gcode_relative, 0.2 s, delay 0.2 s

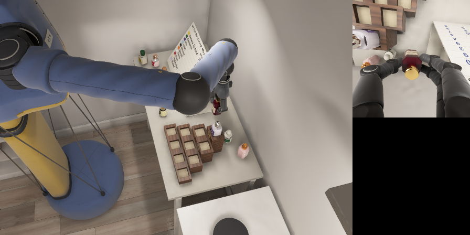R 814 -215 186, 1 0 -100, -4 100 0, 39, tips 0 -30 176, 15 31 178, -15 31 178. Base. Camera 383 -1058 1456, 14 54 -83, 97 -25 1

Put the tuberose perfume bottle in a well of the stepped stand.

G91 G1 X-33.6 Y-2.7 Z2.4 A0.1 B-0.2 C-0.4 S23.8
